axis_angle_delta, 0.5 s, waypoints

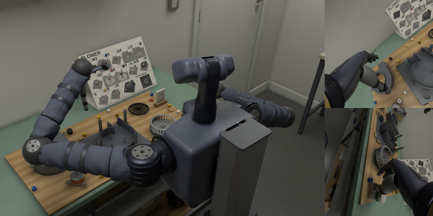R 417 -296 56, 32 -12 -94, 36 93 0, 15, tips 15 25 124, 15 68 125, 6 44 74, -10 40 66, -21 39 59. L 548 198 295, 0 0 -100, -100 0 0, 96, tips 15 12 123, 21 -106 124, 4 -106 125, -13 -107 122, -28 -104 102. Base. Camera -538 649 1050, 64 -52 -57, -62 -79 2

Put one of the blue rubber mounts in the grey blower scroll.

right position: -0.2 -0.2 -2.9; gripper: 1.6; thumb: 0.0 0.0 0.0; index: 0.0 0.0 0.0; middle: 0.0 0.0 0.0; ring: 0.0 0.0 0.0; little: 0.0 0.0 0.0
left position: 0.0 0.0 0.0
base: 0.0 0.0 0.0
